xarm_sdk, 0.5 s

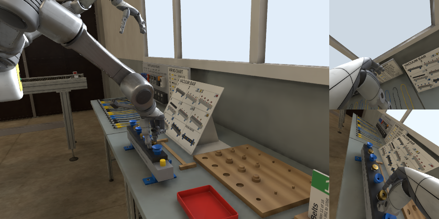R 475 -525 95, 1 -1 -100, 79 61 1, 21, tips 14 25 134, 17 77 135, 7 47 80, -11 43 71. L 674 -30 505, 0 0 -100, -100 0 0, 104, tips 9 10 133, 25 -112 135, 6 -113 135, -11 -113 131. Camera 85 -1242 415, 51 82 -24, 84 -54 -5
right.set_servo_cartesian([475.2, -525.4, 95.4, 179.6, 0.8, 127.9])
right.set_gripper_position(171)
right.move_thumb(14.4, 25.0, 133.9)
right.move_index(16.6, 77.1, 135.5)
right.move_middle(7.0, 47.2, 79.9)
right.move_ring(-10.6, 43.4, 71.4)
left.set_servo_cartesian([674.3, -29.9, 505.4, 179.9, 0.1, -90.0])
left.set_gripper_position(850)
left.move_thumb(8.8, 9.9, 133.1)
left.move_index(24.9, -112.5, 134.8)
left.move_middle(6.5, -112.6, 135.3)
left.move_ring(-11.4, -113.2, 131.3)

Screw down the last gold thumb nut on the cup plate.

right.set_servo_cartesian([474.6, -525.3, 95.2, 179.9, 0.3, 128.5])
right.set_gripper_position(121)
right.move_thumb(15.4, 29.0, 133.9)
right.move_index(16.5, 71.9, 135.5)
right.move_middle(6.8, 47.2, 79.7)
right.move_ring(-10.5, 43.4, 71.0)
left.set_servo_cartesian([674.1, -29.7, 505.6, 179.9, 0.1, -90.0])
